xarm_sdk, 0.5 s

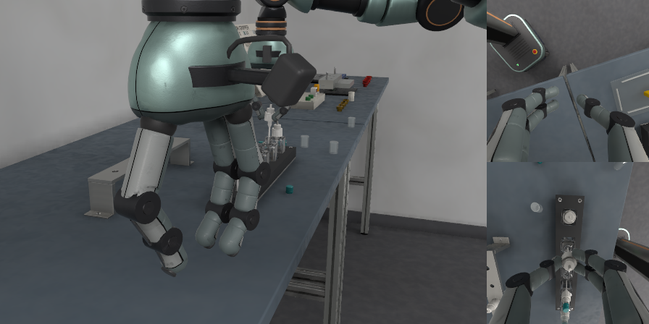R 371 -355 973, 0 0 -100, -98 18 0, 13, tips 0 -16 145, 12 14 146, -12 14 146. L 421 333 1013, 0 0 -100, 60 80 0, 26, tips 0 22 146, 12 -21 146, -12 -21 147. Base. Camera 374 656 1164, 5 -96 -28, -100 -5 0
right.set_servo_cartesian([371.2, -354.6, 972.6, -180.0, -0.3, -100.3])
right.set_gripper_position(87)
right.move_thumb(0.0, -15.8, 145.0)
right.move_index(11.5, 14.3, 146.5)
right.move_middle(-11.5, 14.3, 146.3)
left.set_servo_cartesian([421.1, 333.0, 1012.7, -179.9, 0.1, 143.1])
left.set_gripper_position(174)
left.move_thumb(0.0, 21.8, 145.5)
left.move_index(11.5, -21.3, 146.1)
left.move_middle(-11.5, -20.8, 146.9)
base.move(0.0, 0.0, 0.0)

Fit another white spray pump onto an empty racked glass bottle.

right.set_servo_cartesian([371.2, -354.3, 958.9, -179.9, -0.3, -100.4])
right.set_gripper_position(0)
right.move_thumb(0.0, -3.4, 140.1)
right.move_index(11.5, 3.7, 142.6)
right.move_middle(-11.5, 5.4, 143.1)
left.set_servo_cartesian([420.9, 332.9, 1012.8, -179.9, 0.1, 143.1])
left.set_gripper_position(176)
left.move_thumb(0.0, 22.4, 145.4)
left.move_index(11.5, -21.4, 146.0)
left.move_middle(-11.5, -21.4, 146.9)
base.move(0.0, -0.1, 0.0)
